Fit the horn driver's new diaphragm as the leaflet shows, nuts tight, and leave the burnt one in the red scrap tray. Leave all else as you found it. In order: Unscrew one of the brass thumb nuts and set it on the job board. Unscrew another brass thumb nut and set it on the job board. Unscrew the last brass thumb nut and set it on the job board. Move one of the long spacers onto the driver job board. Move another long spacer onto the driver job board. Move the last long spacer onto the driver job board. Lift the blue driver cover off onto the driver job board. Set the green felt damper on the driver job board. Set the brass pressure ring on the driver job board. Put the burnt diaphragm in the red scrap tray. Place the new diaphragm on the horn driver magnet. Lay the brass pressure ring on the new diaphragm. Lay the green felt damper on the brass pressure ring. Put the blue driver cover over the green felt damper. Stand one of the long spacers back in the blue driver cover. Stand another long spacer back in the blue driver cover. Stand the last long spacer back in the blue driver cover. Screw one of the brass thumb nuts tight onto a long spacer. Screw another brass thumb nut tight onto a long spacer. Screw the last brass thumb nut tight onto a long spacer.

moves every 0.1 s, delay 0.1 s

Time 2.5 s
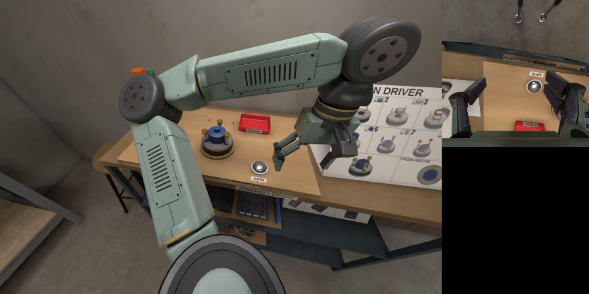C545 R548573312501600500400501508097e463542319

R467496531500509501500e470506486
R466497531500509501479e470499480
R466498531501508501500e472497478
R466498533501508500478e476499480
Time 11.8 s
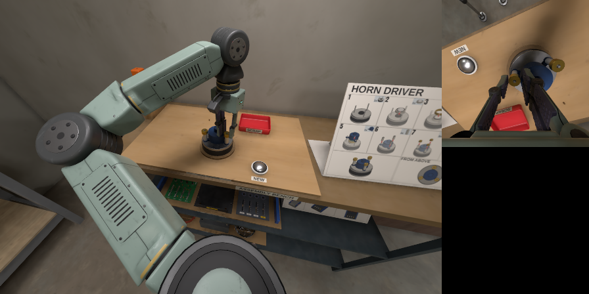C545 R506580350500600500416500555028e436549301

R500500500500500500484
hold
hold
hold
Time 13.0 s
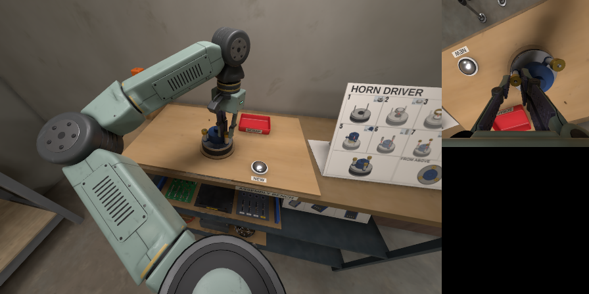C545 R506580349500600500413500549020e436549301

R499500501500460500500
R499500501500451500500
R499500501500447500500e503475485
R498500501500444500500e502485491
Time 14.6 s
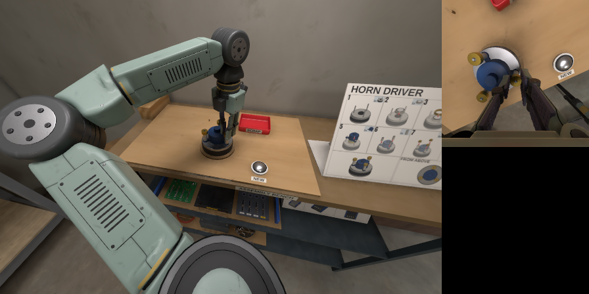C545 R506580350501600500587500450020e436539295

R499500499499445500500e501499500
R499500499499445500500e499505503
R499500499500445500500e500501501
R499500499500446500500e500500500
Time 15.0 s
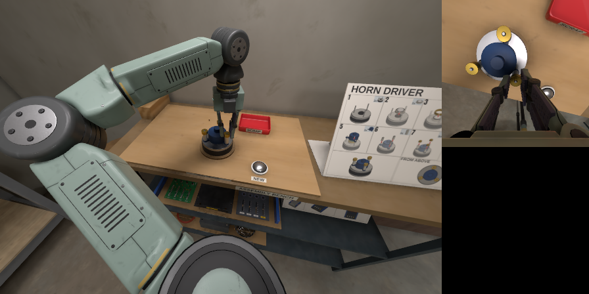C545 R506580350500600500596500529020e437539295

R499500499500445500500e501498499
R500500500499446500500e501498499
R500500500499446500500e501500501
R500500500500448500500e501497499
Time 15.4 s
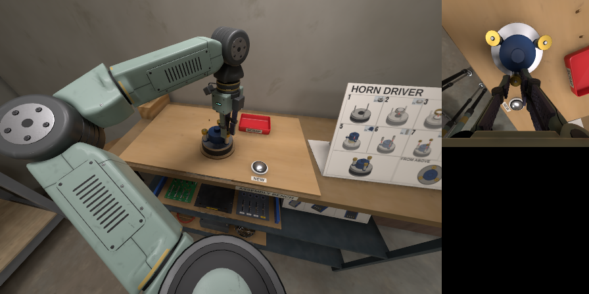C545 R506580350500600500544500590020e437538295

R500499500500456500500
R500499500500467500514e501494497
R500499500500482500507
hold
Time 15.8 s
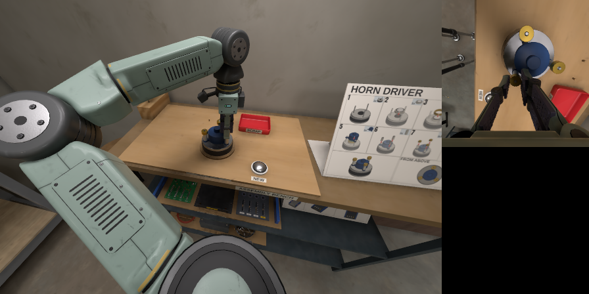C545 R506580349500600500495500600027e437536293

R499500500
R500500500500502500500
R500500500500513500500
R500500500500526500500e498515509
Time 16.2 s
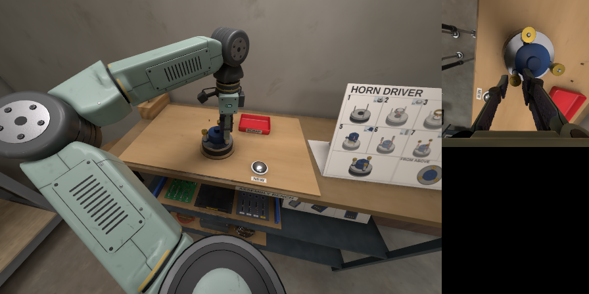C545 R506580349500600500503500600028e437537294

R500501500500539500500
R500501501500549500500
R501500500500553501500
R500500500500554501500e500510507
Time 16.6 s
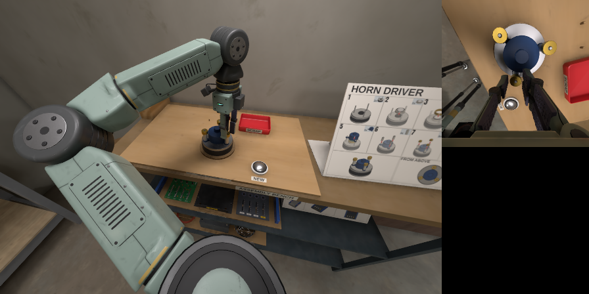C545 R506580350501600500558500582028e436544298

R500500500500553500500e500503502
R500500499500554500500e500500500
R500500500500553500500e500498499
R500500500500554500500e500501500
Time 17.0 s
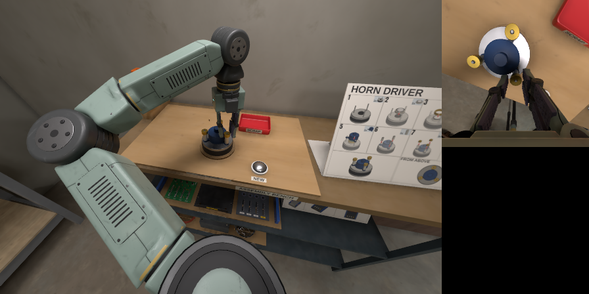C545 R506580349500600500600500505028e436547300

R500500500500555500500e500498499
R500501500500553500500e500499500
R500500500500553500500e500499499
R500500500500554500500e500504502
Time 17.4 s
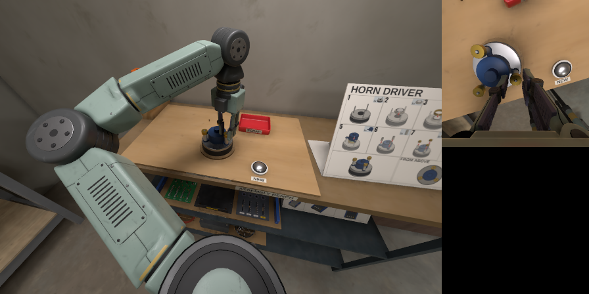C545 R506580350500600500578500438028e436547300

R499500500500553500500e500502501
R500500500500554500500e500498499
R500500500500553500500e500500500
R500500500500553500500e500498499
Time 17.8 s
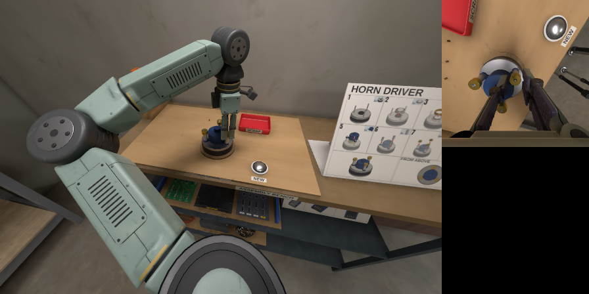C545 R506580350500600500498500400028e436547300

R500500500500554500500e500500500
R500500500500553500500e500500500
R500500501500554500500e500498499
R500500500500553500500e500501501
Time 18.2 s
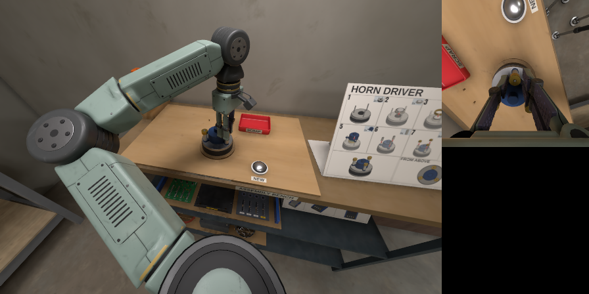C545 R506580350500600500426500432028e436546300

R500500500500554500500e500501501
R500500500500553500500e500502501
R500500500500554500500e500499499
R500500500500552500500e500504502
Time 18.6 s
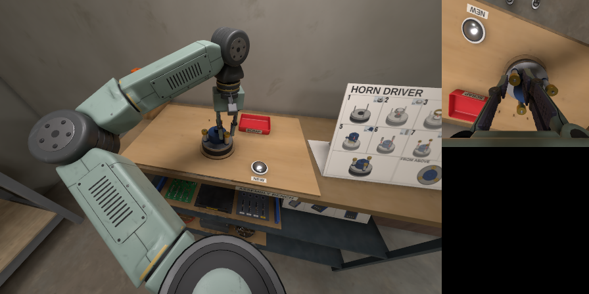C545 R506580350500600500400500509028e436547300

R500500500500543500500
R500500500500532500500e500505503
R500500500500518500500
R500500500
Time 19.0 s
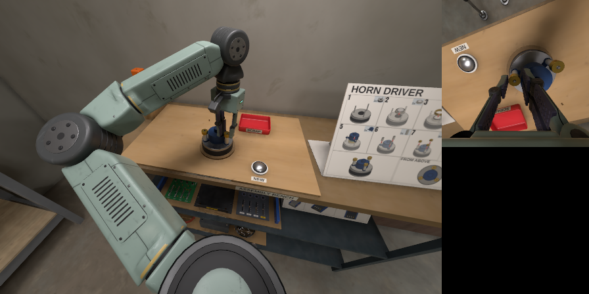C545 R506580349500600500416500555028e436550301

hold
R500500500500500500484
hold
R500500500
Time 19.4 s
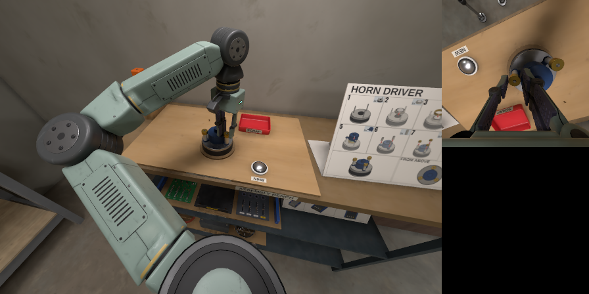C545 R506580349500600500417500556024e436550301

hold
hold
hold
hold
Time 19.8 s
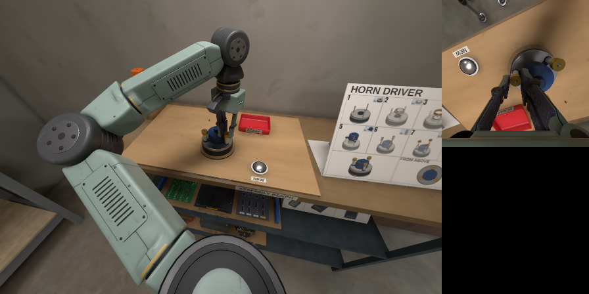C545 R506580349501600500417501556021e436550301

hold
hold
hold
R499500501500487501500
R499500501500473501500e500485491
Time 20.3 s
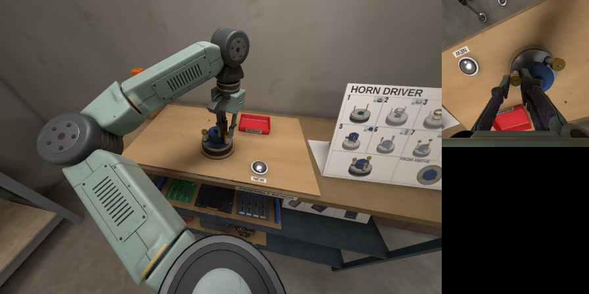C545 R506580349500600500416501554020e436549301

R499500501501459501500
R498500501501450501500
R498500501500446500500
R498500501500444500500e502486492
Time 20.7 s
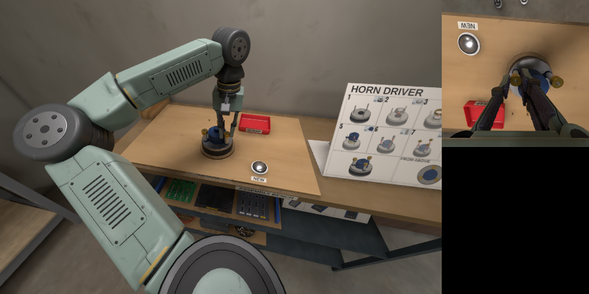C545 R506580349500600500400500504020e436542297

R498500501500444501500e501492495
R498500500500445501500e500497498
R498500500500445501500e499503501
R498500500500445500500e500501500
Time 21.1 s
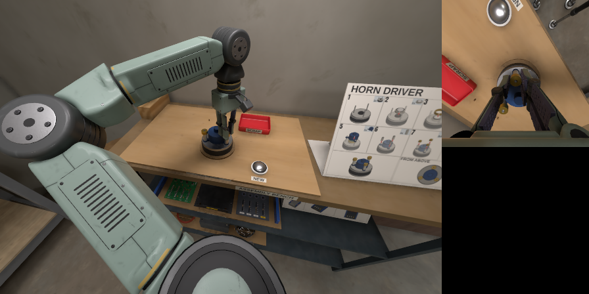C545 R506580350500600500437500423020e437539295

R498500500500446500500e500499499
R498500500500446501500e500500500
R498500499500444501500e500497498
R498500499500445500500e500499499
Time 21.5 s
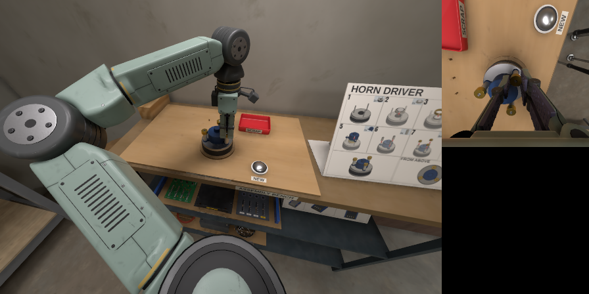C545 R506580350500600500512500401020e437538295

R498500499499444500500e500498499
R499500499499445500500e500499500
R499500499500445500500e499503501
R499500499500445500500e500501500
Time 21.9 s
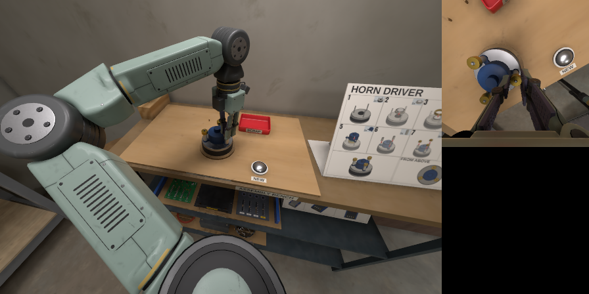C545 R506580350500600500575500434020e437538295

R499500499499446500500e501499500
R499500499499445500500e500500500
R500500499499446500500e501498499
R500500500500446500500e500500500
